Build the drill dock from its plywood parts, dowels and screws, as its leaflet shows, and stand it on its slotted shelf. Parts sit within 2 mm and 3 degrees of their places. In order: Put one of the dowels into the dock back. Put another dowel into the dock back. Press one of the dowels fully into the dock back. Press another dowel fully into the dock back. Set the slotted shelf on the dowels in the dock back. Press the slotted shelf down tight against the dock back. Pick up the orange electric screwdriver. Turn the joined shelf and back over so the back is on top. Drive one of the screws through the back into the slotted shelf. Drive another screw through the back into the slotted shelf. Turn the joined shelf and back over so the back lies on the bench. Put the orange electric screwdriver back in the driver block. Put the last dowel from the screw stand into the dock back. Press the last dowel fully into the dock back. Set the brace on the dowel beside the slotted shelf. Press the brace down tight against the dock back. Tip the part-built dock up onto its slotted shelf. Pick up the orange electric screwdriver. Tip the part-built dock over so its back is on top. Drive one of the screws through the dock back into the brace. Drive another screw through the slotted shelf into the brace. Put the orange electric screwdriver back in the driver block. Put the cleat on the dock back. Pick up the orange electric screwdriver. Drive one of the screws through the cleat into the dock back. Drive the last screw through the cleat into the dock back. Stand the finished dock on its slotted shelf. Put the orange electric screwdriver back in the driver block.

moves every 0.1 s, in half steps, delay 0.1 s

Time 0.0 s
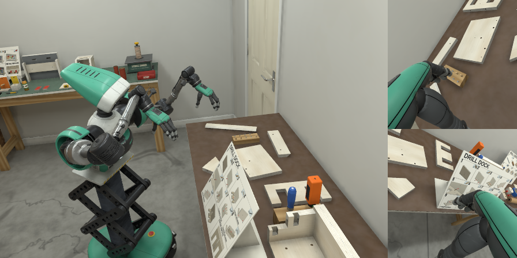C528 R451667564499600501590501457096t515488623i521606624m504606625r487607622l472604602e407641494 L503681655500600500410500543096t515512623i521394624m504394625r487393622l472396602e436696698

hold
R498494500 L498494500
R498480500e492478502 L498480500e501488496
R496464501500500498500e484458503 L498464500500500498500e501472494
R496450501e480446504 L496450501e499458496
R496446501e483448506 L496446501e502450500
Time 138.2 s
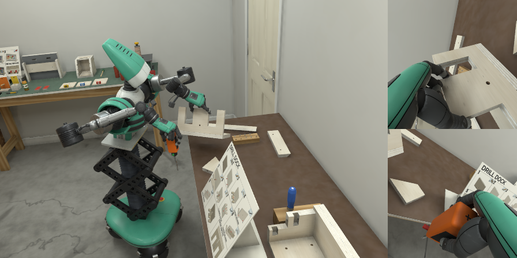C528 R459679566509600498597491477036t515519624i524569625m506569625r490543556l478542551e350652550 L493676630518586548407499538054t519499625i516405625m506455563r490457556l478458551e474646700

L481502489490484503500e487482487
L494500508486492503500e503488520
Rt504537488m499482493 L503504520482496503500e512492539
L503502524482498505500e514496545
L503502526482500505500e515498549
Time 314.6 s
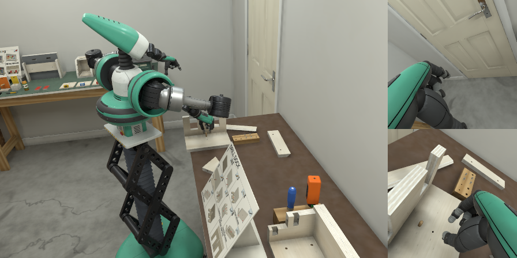C528 R501712649496599516600503509009t515530625i515563626m507544574r490540566l478539559e516640567 L455653735513598511424517437071t515512623i515396624m507456574r490460566l479461559e344613707

Ri500501500
Rt512505500i500506501m499500502r500500501
Rt537521493i499537498m498506526r500500516l501500504
Rt548539478i502560487m496545551r498519544l498505526
Rt537552463i510563474m494598531r492569549l488537544
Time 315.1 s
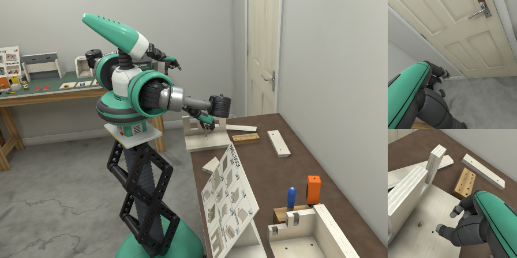C528 R501712649496599515600503509010t541541622i515587627m507545592r490539577l478538563e516640567 L455653735513598511424517437071t515512623i515396624m507456574r490460566l479461559e344613707

Rt505554457i509539477m496596502r491599515l485575526
Ri508518486m504557481r496577490l483575498
Rt489518485m505516488l489544482
Rt495503499i499493507m504497502r501506495l497514489
Rt499488508i492464523m501466516r501481511l500497503
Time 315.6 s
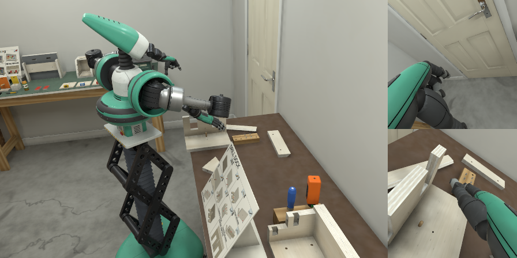C528 R501712649496599515600503509026t559602575i526640601m504647608r483639604l461620588e516640567 L455653735513598511424517437071t515512623i515396624m507456574r490460566l479461559e344613707

Rt492473513i491433526m500417505r503436514l504465517
Rt481461509i495425514m501409469r506409482l513429502
Rt468455497i500444501m502441453r506429450l515429469
Rt474467494i501471495m502480466r503468455l507458457
Rt486484495i500491498r501495480l505490474
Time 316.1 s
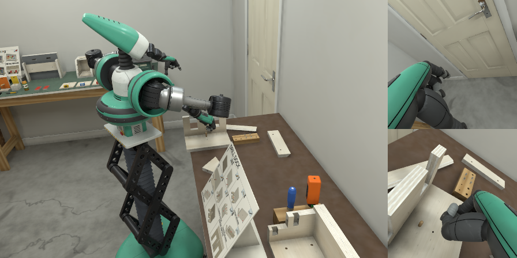C528 R501712649496599515600503509000t532556585i517553626m505546583r489541579l473541578e516640567 L455653735513598511424517437071t515512623i515396624m507456574r490460566l479461559e344613707

Rt492495497i500498499m500498494r501499493l503500493
Rt497499497r500501495l501500496
R498504508
R497510526501498498500t499500498i500502501
R494516542503498497500i500502501
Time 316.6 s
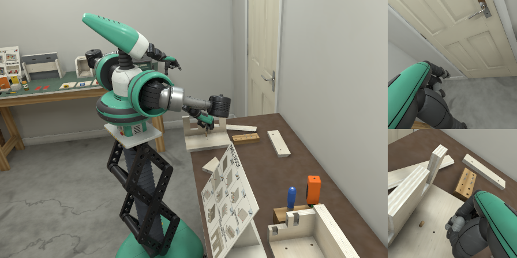C528 R501713651496599515600503509000t522543581i518546624m506543575r490541566l477538560e515641568 L455653735513598511424517437071t515512623i515396624m507456574r490460566l479461559e344613707

R494520552503500497500
R493524546501500496500
R496526528
R499520510
hold
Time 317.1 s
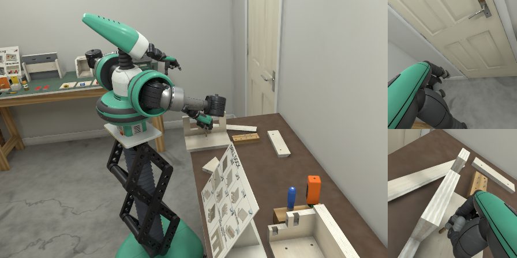C528 R500719661498599516600500509000t521544580i518548625m506543575r490541566l477538560e511645578 L455653735513598511424517437071t515512623i515396624m507456574r490460566l479461559e344613707

R499502498
hold
R500500500
hold
hold
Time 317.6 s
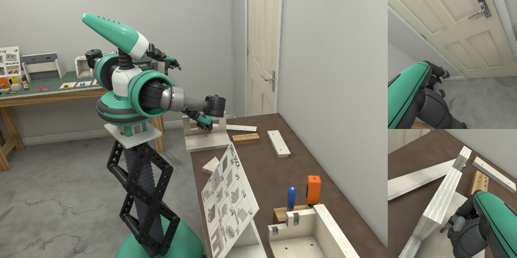C528 R500720661498599517600500509000t521544580i518548625m506543575r490541566l477538560e511645578 L455653735513598511424517437071t515512623i515396624m507456574r490460566l479461559e344613707

hold
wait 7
R498504499
R497508497502500501500e501496502
R499508498e501494502
R500502500
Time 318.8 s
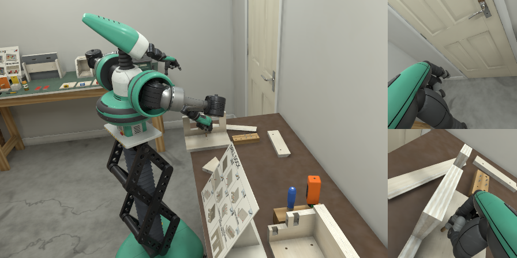C528 R500721661498598517600500509000t521544580i518548625m506543575r490541566l477538560e511645579 L455653735513598511424517437071t515512623i515396624m507456574r490460566l479461559e344613707

hold
hold
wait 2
R500504500499500502500i499500500
R500510500
R498514499
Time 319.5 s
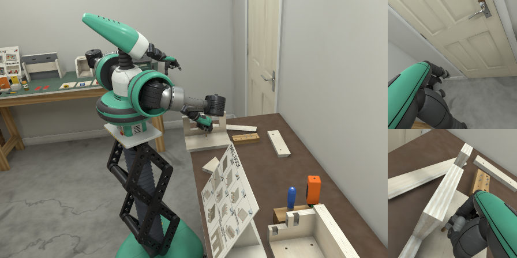C528 R500722661498598517600501509000t521544580i517547624m506543575r490541566l477538560e511645579 L455653735513598511424517437071t515512623i515396624m507456574r490460566l479461559e344613707

R498518499
R496520499
R496524499498498501500i499502501
R496528499i499503501
R494530498e495502511
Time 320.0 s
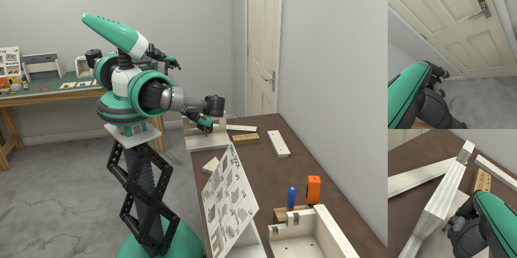C528 R500723661498598517600500510000t521544580i518545624m506543575r490541566l477538560e510645579 L455653735513598511424517437071t515512623i515396624m507456574r490460566l479461559e344612707

R494532498e496498513
R492532498e494500513
R492534498i499506502e493506510
Ri498507502
hold
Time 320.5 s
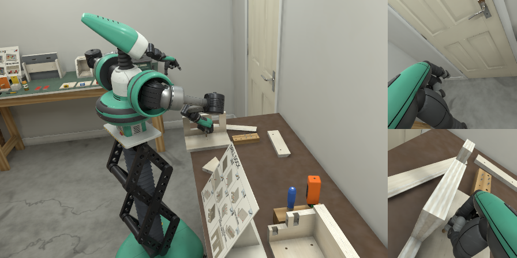C528 R501724661499598518600500509000t521544580i518543623m506543575r490541566l477538560e511643581 L455653735513598511424518437071t515512623i515396624m507456574r490460566l479461559e344612707

Ri499506502
Ri498507503
Ri498508503
Ri498509503
Ri498512504
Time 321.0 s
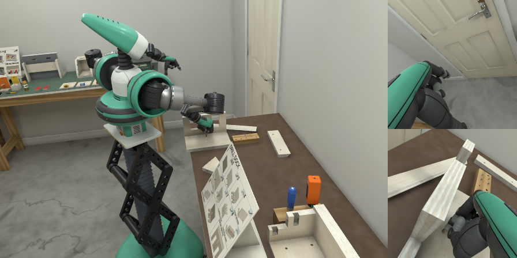C528 R501724661499598518600500509000t521544580i518543623m506543575r490541566l477538560e511643581 L455653735513598511424518437071t515512623i515396624m507456574r490460566l479461559e344612707

Ri497513504
Ri497513504
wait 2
Ri497513504
Ri497514504
hold
Ri497515504
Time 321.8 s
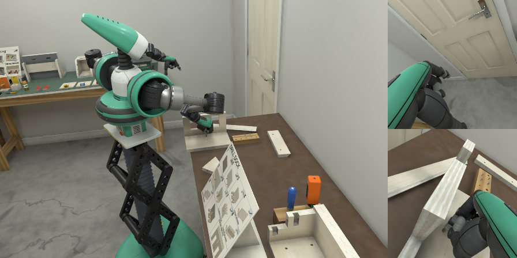C528 R500724661499598518600500509000t521544580i518545623m506543575r490541566l477538560e511643581 L454653735513598511424518437071t515512623i515396624m507456574r490460566l479461559e344612707

Ri497515504
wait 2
Ri497515504
Ri497516504
hold
Ri497517504
Ri497518504
hold
Ri497518504
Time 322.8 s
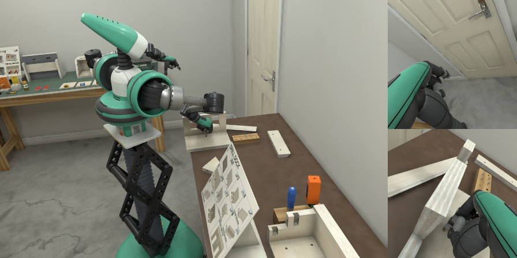C528 R500724661498598518600500510000t521544580i517547624m506543575r490541566l477538560e511643581 L454652734514598511424518437071t515512623i515396624m507456574r490460566l479461559e344612707

hold
E497501
Ri497518504 E481512
E452530
Ri497519504 E423548
Ri497518504 E408558
E415553
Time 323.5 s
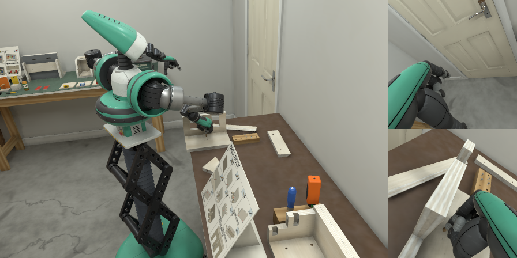C528 R500724661499598518600500510000t521544580i517547624m506543575r490541566l477538560e511643581 L454652734514598511424518437071t515512623i515396624m507456574r490460566l479461559e344612707

Ri497519504 E442536
R498536498
hold
hold
hold
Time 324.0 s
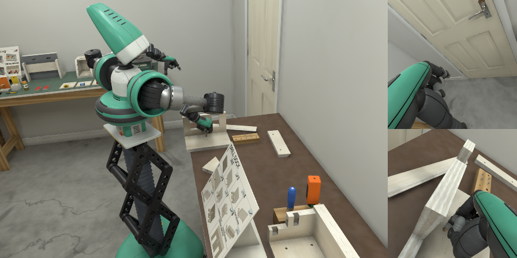C528 R500724661499598518600500510000t521544580i517547624m506543575r490541566l477538560e511643581 L454652734514598511424518437071t515512623i515396624m507456574r490460566l479461559e344612707

hold
Ri497520504
hold
Lm500500501
Li502498499m499499512
Li505498500m498486535
Li507498499m499463546
Li506497499m501443535
Lm502454515
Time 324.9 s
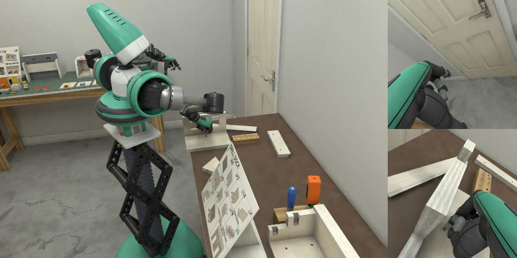C528 R499724661499598518600500510000t521544580i517548625m506543575r490541566l477538560e511643581 L454652734514598511424518437078t515512623i520396625m505443610r490460566l479461559e344612707

Lm501473502
hold
Lm500496500
hold
hold
hold
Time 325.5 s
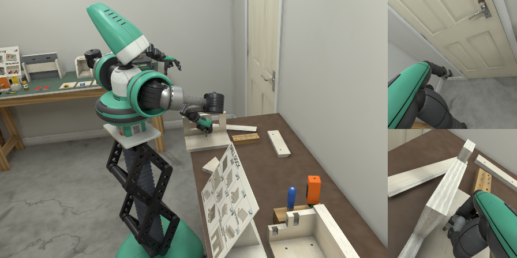C528 R499724661499598518600500510000t521544580i517548625m506543575r490541566l477538560e511643581 L454652734514598511424518437096t515512623i523398626m506394625r490460566l479461559e344612707

hold
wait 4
R500518498 L516514489500506502500
R500500498 L526526468500510502500
R507474496 L536536446498516502500
R513442491500500500500i499505500 L541542429499522504500
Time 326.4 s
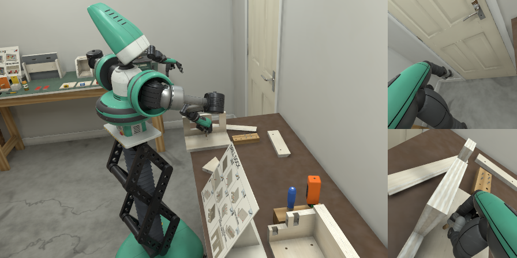C528 R499723661497599516600501510000t521544580i515562628m506543575r490541566l477538560e511643581 L458656730513599511421517441096t515512623i523398626m506394625r490460566l479461559e345613708

R526430466499494496500i501492499 L543546416501524504500
R541432441497490494500i501490498 L542546412500524502500
R549436429497490494500i501492498 L543546410500524502500
R554436430497490494500i501495499 L543546410501524504500
R556438430495488493500i501495499 L541544408501526504500
